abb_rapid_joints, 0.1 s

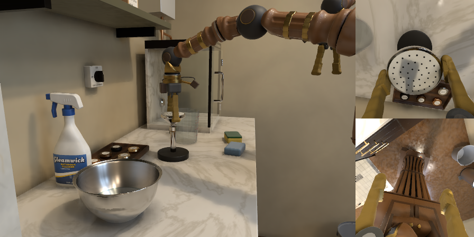R joints 135 6 75 111 130 69 -89, 296 39 320, 0 0 -100, 0 -100 0, 100. L joints 108 17 -21 42 18 -67 44, 595 470 159, 0 -1 -100, -96 28 0, 92. Torso joints 529. Camera -249 924 349, 85 -48 -21, -49 -87 0
T_ROB_R: MoveAbsJ [135.0,6.1,75.1,111.1,130.3,69.4,-88.8], vmax, fine, tool0;
T_ROB_R: g_MoveTo 100.0;
T_ROB_L: MoveAbsJ [108.2,16.7,-21.5,41.8,17.7,-66.6,44.2], vmax, fine, tool0;
T_ROB_L: g_MoveTo 92.4;
Set_torso [529.4];

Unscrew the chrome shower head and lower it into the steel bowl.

T_ROB_R: MoveAbsJ [135.0,5.9,75.2,110.8,130.5,69.6,-88.8], vmax, fine, tool0;
T_ROB_L: MoveAbsJ [106.6,15.2,-25.9,41.7,22.9,-66.7,77.9], vmax, fine, tool0;
T_ROB_L: g_MoveTo 80.0;
